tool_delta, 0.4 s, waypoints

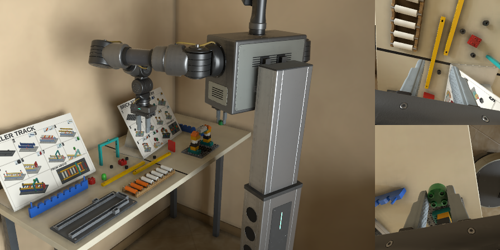R 204 741 1991, 0 100 1, 77 1 -64, 30. L -196 647 1617, 0 100 0, -82 0 57, 41. Base. Camera 855, 1 36 93, 100 -2 0

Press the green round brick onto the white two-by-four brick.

R369499439500500491490 L500500500
